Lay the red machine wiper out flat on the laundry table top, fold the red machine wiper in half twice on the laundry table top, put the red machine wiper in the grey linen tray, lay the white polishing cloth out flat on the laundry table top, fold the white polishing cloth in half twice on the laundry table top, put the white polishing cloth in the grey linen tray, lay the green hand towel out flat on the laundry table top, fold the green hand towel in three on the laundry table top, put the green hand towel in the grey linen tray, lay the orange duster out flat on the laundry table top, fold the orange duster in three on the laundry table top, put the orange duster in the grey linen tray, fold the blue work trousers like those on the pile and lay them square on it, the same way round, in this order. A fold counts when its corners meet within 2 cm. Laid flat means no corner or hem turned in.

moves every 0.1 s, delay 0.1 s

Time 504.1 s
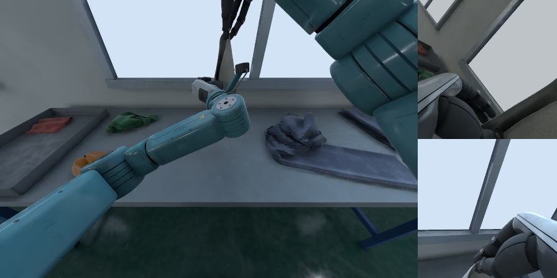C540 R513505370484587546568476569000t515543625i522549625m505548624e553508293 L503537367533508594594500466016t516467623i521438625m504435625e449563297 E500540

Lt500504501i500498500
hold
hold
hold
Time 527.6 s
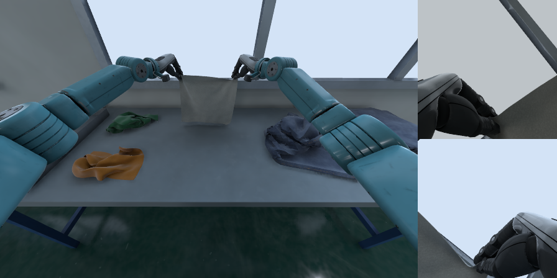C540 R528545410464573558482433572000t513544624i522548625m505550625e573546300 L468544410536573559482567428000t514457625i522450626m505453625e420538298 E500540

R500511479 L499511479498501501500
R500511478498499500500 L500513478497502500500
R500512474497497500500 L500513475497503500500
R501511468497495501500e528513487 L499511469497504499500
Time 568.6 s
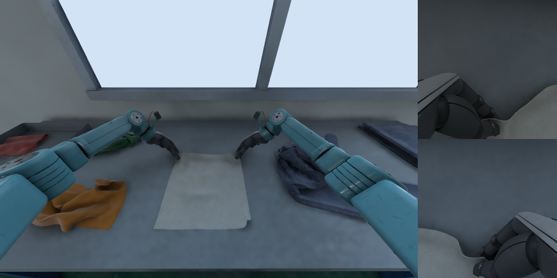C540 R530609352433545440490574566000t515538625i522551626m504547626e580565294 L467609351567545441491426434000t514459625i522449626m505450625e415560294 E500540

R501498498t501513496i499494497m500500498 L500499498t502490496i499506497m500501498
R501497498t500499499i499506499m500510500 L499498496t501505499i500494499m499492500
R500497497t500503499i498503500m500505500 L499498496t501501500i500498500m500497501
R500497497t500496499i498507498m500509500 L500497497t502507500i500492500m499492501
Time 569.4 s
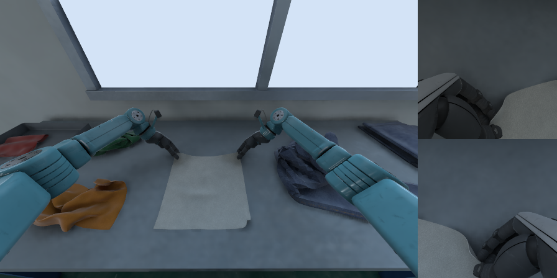C540 R532607351433544439490575565010t515535625i521560625m504560625e584566293 L465607350567544441491425435013t515467624i521439625m504439625e411560293 E500540

R513501503504502502500t500498500i500502500m500506500 L487501503505499498500t500502500i500498500m500494500
R514500503505501502500t500494500i500505500m500510500 L487501502505499498500t500505500i500495500m500491500
R515500503505501501500m500509501 L486501503504499499500t500504500m500492501
R514498502505500500500i500503500m500508501 L486499503505500500500m500492501
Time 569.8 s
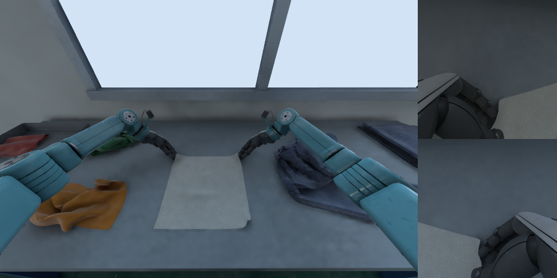C540 R537607352432546443489571570019t515530625i521564625m505565624e587567291 L461607352569546444490429430020t515470624i521436625m504435624e407561291 E500540

R514496501506498498500m499506501 L487497501506502502500
R513494501507497497500m499504501 L486495500507503503500m499495502
R511492501508496497500t500499500i500501500 L488493500508504503500t500501500i500499500
R506487497511495496500m500497500 L492487496511505504500m500503500
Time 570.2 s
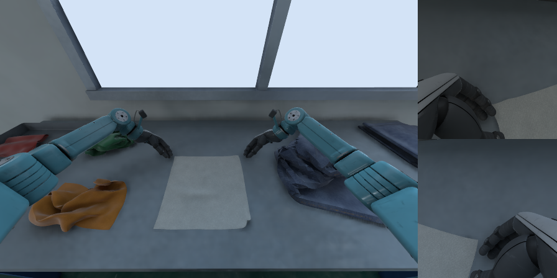C540 R543606352434552446489565575028t515527625i521566625m504573625e592566289 L455606352567552447490435424028t515473624i521433625m504428625e403560288 E500540

R500483493514494494500t500498500i500502500 L497482492514506506500t500502500i500498500e476487487
R496481489515493493500m500497500 L499479489515507507500
R495481489515493493500t501497500i500502500m500499500 L500481488515507507500t500502500i500498500
R496482489515493493500 L500482489515507507500
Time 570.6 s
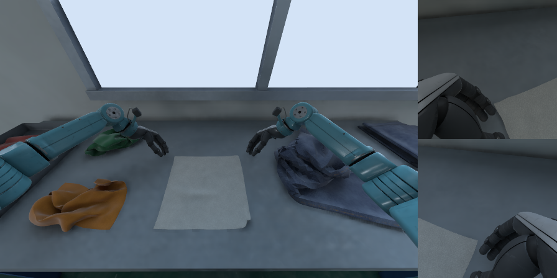C540 R544600350443567452487550585029t514525625i521568625m504570625e600565285 L452600350558567453488450414029t515475624i521432625m504430625e394555284 E500540

R497483490515493494500 L500483490515507507500
R498489494509496496500 L500488493509504504500
hold
L500500500500500500500
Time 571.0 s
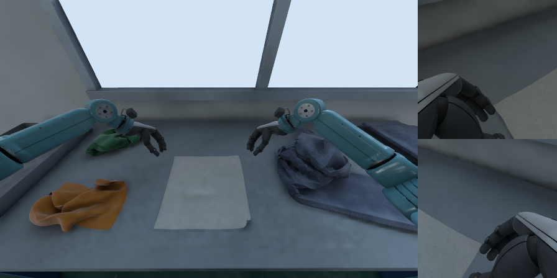C540 R543594347453580462484534593031t515523625i521569625m504570625e605564281 L452594346548580463485466407031t515476624i522430625m504431625e387552279 E500540

R500500500
hold
hold
B499500500
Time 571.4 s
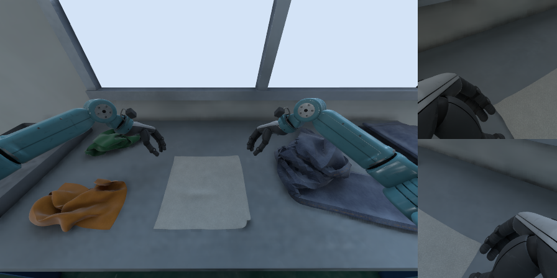C540 R543594347453580462483535592031t515523625i521569625m504570625e605564281 L452594346547580463485466407031t515476624i522430625m504431625e387552279 E500540

B492501500
B478502500
R499499498501500500500 B463503501
B451503501
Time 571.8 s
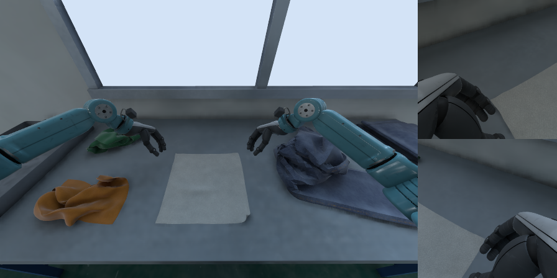C540 R543594347453579461483535592031t515523625i521569625m504570625e606564283 L452594345548580462484465407031t515476624i522430625m504431625e388552280 E500540

B445504501
B444504501
R500500500 L500501500 B449504501
B458503501
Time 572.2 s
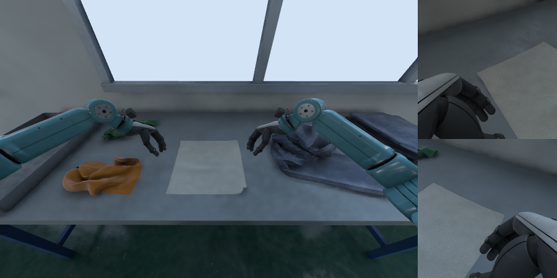C540 R543594347453580462483534593031t515523625i521569625m504570625e606564284 L452594346548580463485466407031t515476624i522430625m504431625e388552282 E500540

B470502501
Lm500499500 B486501500
hold
hold
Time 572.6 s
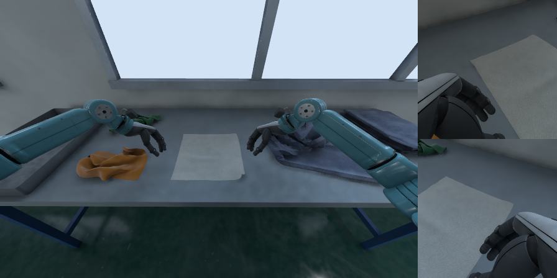C540 R543594347453580463483534593031t515523625i521569625m504570625e606564282 L452594346548580463485466407031t515476624i522430625m504430625e387552279 E500540

hold
hold
hold
hold
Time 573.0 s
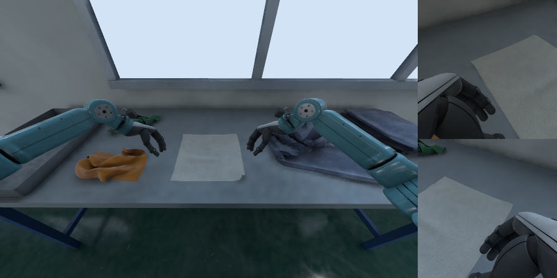C540 R543594347453580462483534593031t515523625i521569625m504570625e606564281 L452594346548580463485466407031t515476624i522430625m504430625e387552279 E500540

R496501498506499499500i500501500m500501500 L504501499506502501500t500501500
R491502495513497498500 L508501497513503502500i500499500
R489503494516496498500 L510501495516503502500
R489504495516497498500t500499500i500501500m500501500 L511501496516504502500m500499500
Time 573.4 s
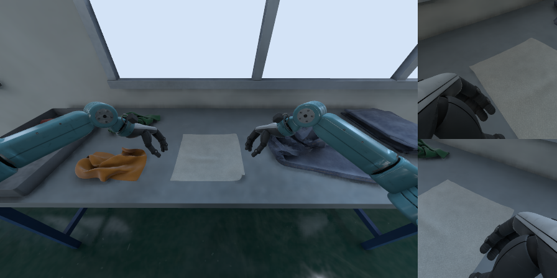C540 R541595346456585471481523595032t515523625i521570625m504570625e607565279 L454595345545585471483477404032t515476624i522430626m504430625e386552277 E500540

R489504496516497498500 L511502496516504502500t501501500
R489504495516496498500 L510502496516504502500i500499500
R488503495516496498500 L510502496516504502500
R488503495516497498500t500499500i500501500m500501500 L510502497516504502500t500501500
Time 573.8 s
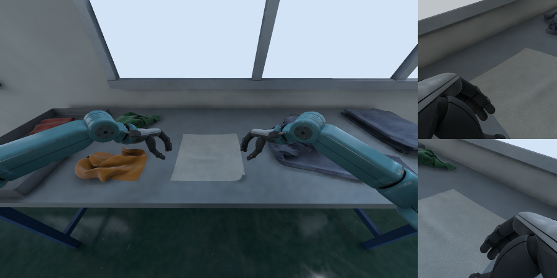C540 R535597345460591492476498597034t515523625i521571625m504571625e611569274 L459596344540591492476502403034t515477624i522429626m504429625e382555272 E500540

R489504495516497498500 L511502497516503502500
R489504495516496498500 L510502496516503502500t500501500m500499500
R489504495516496498500 L510502495516504502500
R489505495516497498500t500499500 L510503495516504503500t500501500i500499500
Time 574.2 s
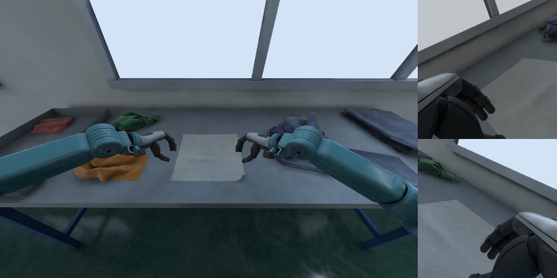C540 R531598344462592509471479593035t515522625i521572625m504572625e612572271 L462596344538592509472521406035t515478624i522428626m504428625e381557270 E500540

R489505495516497498500 L511503496516504503500
R489506495515497498500 L511503496515504502500
R492511495510498498500 L510507496510503501500e502511497
R496517495 L509510496504501500500e503509500
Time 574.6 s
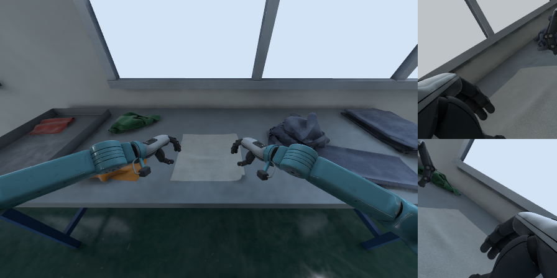C540 R527600342464589528467460585036t515521625i521572625m504572625e611578267 L467598343536589527466539415036t515479624i522428626m504428625e381562268 E500540

R497521496 L509512496e504509501
R498521495 L508511496
R501514494 L505507497
R506506493
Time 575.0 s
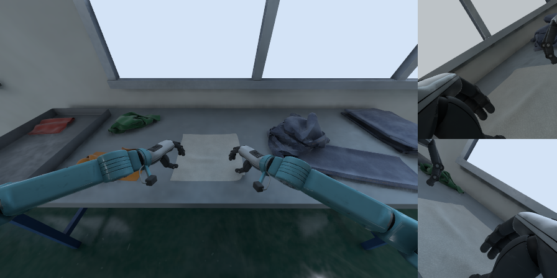C540 R526608340465589529466459585036t515521625i521572625m504572625e610582263 L470602341536589528465541415036t515479624i522428626m504428625e383566268 E500540

R508502493
R508502493
R508502493
R507501492
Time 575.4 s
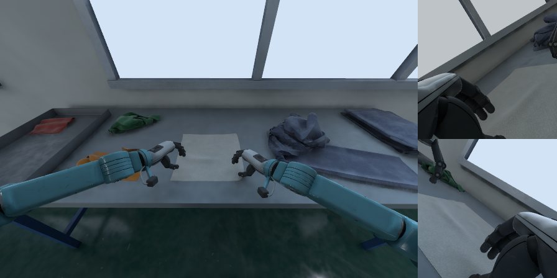C540 R529610337465589529466459585036t515521625i521572625m504572625e613582260 L471602341536589528465541415036t515479624i522428626m504428625e383567268 E500540

R507501492
R507501493
R505502495
R503503497
